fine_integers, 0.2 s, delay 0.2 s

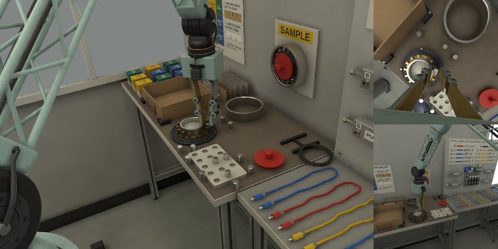R 631 526 67, 0 0 -100, 63 -78 0, 27. Camera 197 -421 646, 30 81 -50, 91 -40 -11
63130,52648,6695,29633,10408,-24,2678

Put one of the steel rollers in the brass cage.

64888,53413,7957,29629,10409,-26,3072
